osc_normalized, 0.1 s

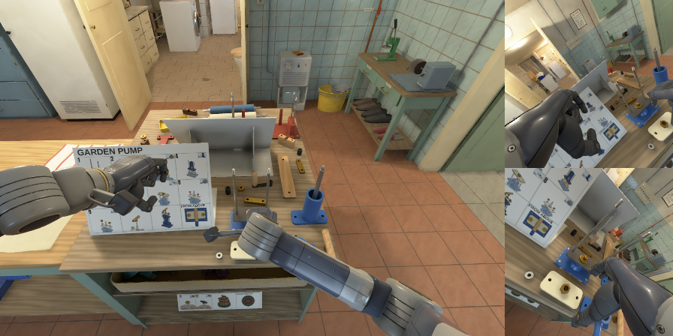R 463 -10 129, 3 -6 -100, 100 0 3, 88, tips 15 -5 125, 20 95 127, 4 99 125, -12 100 122, -28 99 105. L 456 204 329, 26 -17 -95, -93 23 -29, 20, tips 17 -23 106, 17 -72 108, 6 -43 74, -10 -40 66, -21 -39 60. Base. Head 0 43. Camera 116 2 717, 73 0 -68, 0 -100 0

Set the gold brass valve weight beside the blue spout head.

[-0.002, 0.010, -0.003, -0.046, 0.003, 0.010, -0.84, 0.000, 0.000, 0.000, 0.000, 0.000, 0.000, 0.000, 0.000, 0.000, 0.000, 0.000, 0.000, 0.000, 0.000, 0.000, 0.000, 0.000, 0.000, 0.000, 0.000, 0.000, 0.58, 0.000, 0.000, 0.000, 0.000, 0.000, 0.000, 0.000, 0.000, 0.000, 0.000, 0.000, 0.000, 0.000, 0.000, 0.000, 0.000, 0.000, 0.000, 0.000, 0.000]
